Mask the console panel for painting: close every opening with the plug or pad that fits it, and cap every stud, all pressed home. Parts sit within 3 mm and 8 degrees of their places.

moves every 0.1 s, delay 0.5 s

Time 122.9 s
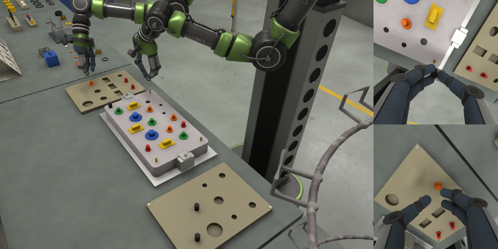C539 R402650514500600500509500600016t500483645i512516646m488516646e490596539 L465639486500600500419500558003t500511645i512491647m488491646e562601458

R500523501 L502518499
R500519501 L502515500
R501513500 L501511500
R501508500t500504500i500497500m500496500 L501508500
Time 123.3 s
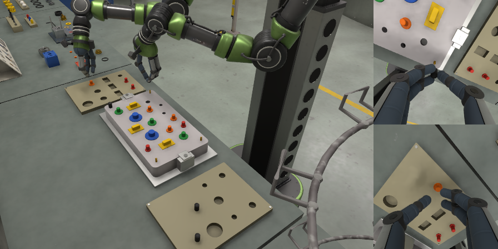C539 R402653515500600500509500600016t500483645i512516646m488516646e490596539 L465641486500600500419500558003t500511645i512491647m488491646e563601457

Rt500505500i500496500 L501505500
Ri500496500m500496500 L501504500
Rt500505500i500496500m500496500 L501504500
Rt500505500i500496500m500496500 L501504500
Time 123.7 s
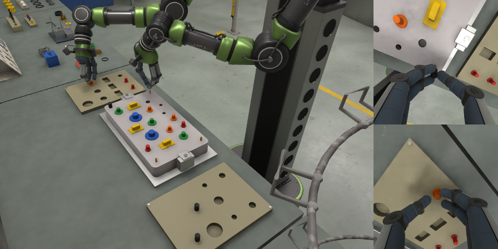C539 R401661515500600500509500600016t500483645i512516646m488516646e489596539 L466648486500600500419500558003t500511645i512491647m488491646e564601457

Rt500505500i500496500m500496500
Rt500500499i500495500m500495500
Rt500499500i500501500m500495500
Ri500501500m500494500
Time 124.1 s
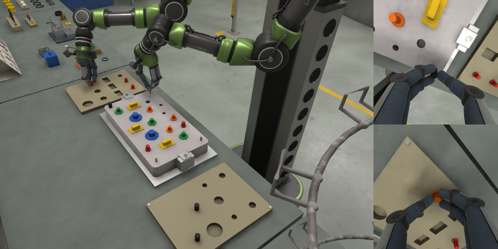C539 R401662515500600500509500600008t500488645i512513646m488512646e489596539 L465649486500600500419500558003t500511645i512491647m488491646e564601457

Rt500505499i500498499m500498499
Rt500506498m500499498
Ri500496499m500499498
hold
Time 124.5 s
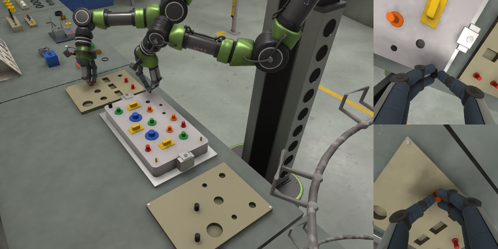C539 R401662515500600500509500600002t500489646i512509647m488509647e489596539 L465650486500600500419500558003t500511645i512491647m488491646e564601457

L502501500t500494498i500506498m500503499
L502504500t500493497i500507497m500504498
L502507499
L501509499i500506498m500506498
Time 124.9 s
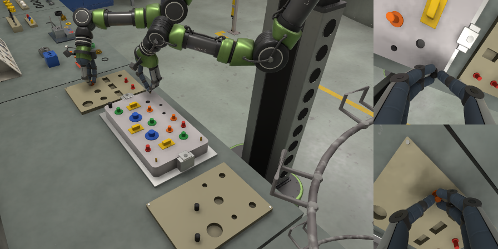C539 R401662515500600500509500600001t500491645i512510647m488508647e489596539 L465650486500600500419500558003t500511645i512491647m488491646e564601457

L501509499i500505498
L502510499
L503509499
L503510499
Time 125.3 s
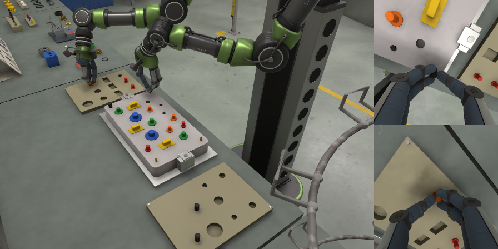C539 R401662515500600500509500600000t500491645i512509647m488508647e489596539 L465652486500600500419500558001t500510645i512492646m488491646e564602457

R501500499
hold
hold
R501499500
